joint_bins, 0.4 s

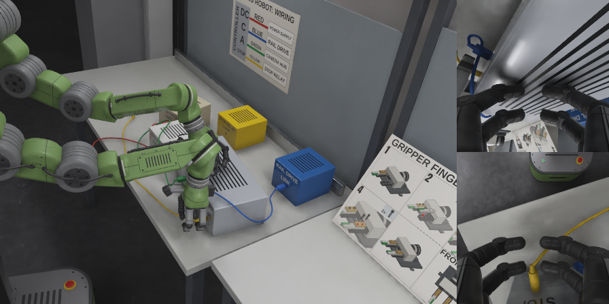R joints 0 14 43 42 50 -135 -42, 556 -198 836, -12 0 -99, -3 100 0, 17, tips 18 -16 131, 18 16 131, -18 17 131, -18 -17 131. L joints -22 20 37 50 38 -92 -84, 663 -82 919, 39 -35 -85, 68 74 1, 20, tips 19 18 130, 18 -18 130, -18 -18 131, -18 18 131. Torso joints 713. Base. Camera 381 -1083 1726, 24 78 -57, 97 -25 7

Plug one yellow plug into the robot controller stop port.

128 102 160 147 137 115 137 41 128 126 128 128 129 128 128 129 128 128 127 128 127 123 148 134 138 101 144 96 127 130 128 128 126 128 128 126 128 128 130 128 128 128 128 128
